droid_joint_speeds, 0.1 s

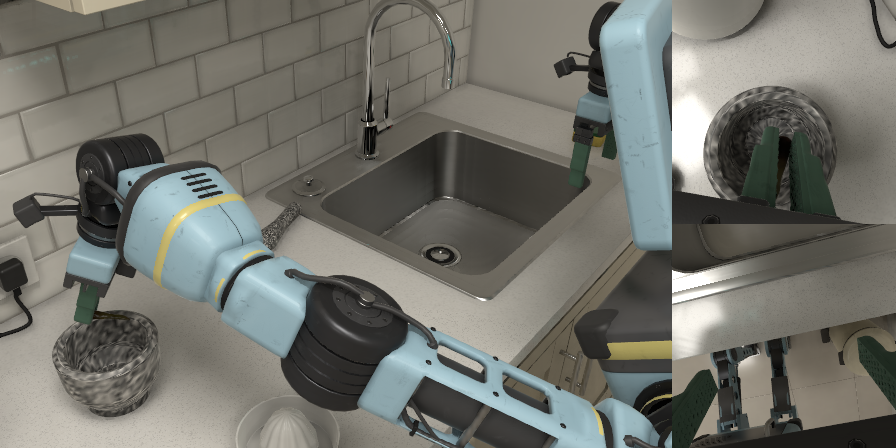R joints 149 46 -69 115 -54 115 -99, 370 -209 182, 0 0 -100, 0 -100 0, 110. L joints 150 32 -110 34 93 -89 -139, 705 477 144, 28 24 -93, 66 -75 0, 10. Torso joints 303. Camera 41 762 686, 56 -63 -54, -75 -66 -1

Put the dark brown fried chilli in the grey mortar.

[0.00, 0.00, 0.00, 0.00, 0.00, 0.00, 0.01, 0.00, -0.10, -0.22, 0.04, -0.58, 0.00, 0.00, -0.43, 0.93, 0.000]
